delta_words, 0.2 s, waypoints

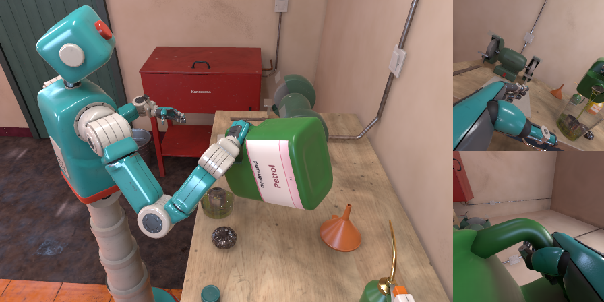R 54 454 680, 63 53 57, -1 -72 69, 0, tips 24 43 67, 13 23 47, 4 22 47, -6 19 44, -14 19 44. L -194 596 979, 42 12 -90, -91 3 -42, 63, tips 10 8 81, 14 -69 82, 3 -70 83, -8 -70 80, -19 -69 68. Camera 1657, -1 60 80, 100 1 0

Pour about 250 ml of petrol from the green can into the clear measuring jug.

R left 2 up 1 tipnear 2 tipright 1t499503499i500507487m499507491r498509491l499508486 L right 0 tipaway 0
